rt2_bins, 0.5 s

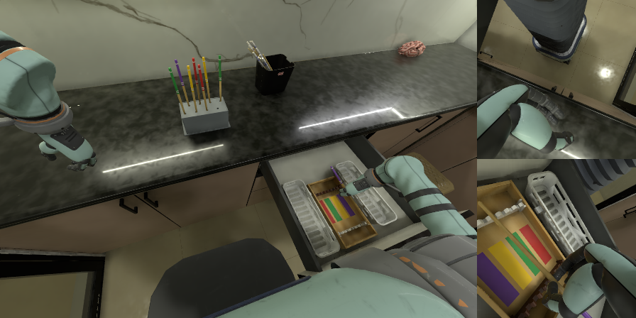R 257 -533 94, 18 -28 -94, -4 96 -29, 0, tips 15 30 90, 16 46 92, 5 37 57. L 430 268 378, 22 74 -63, 24 59 77, 21, tips 13 -23 104, 17 -56 106, 3 -56 105. Base. Camera 161 -24 681, 50 -19 -84, -28 -96 5

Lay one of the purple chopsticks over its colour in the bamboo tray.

0 104 104 97 119 148 115 255 128 128 128 128 128 128 128 128 128 128 128 128 128 128 128 189 128 128 128 128 128 128 128 128 128 128 128 128
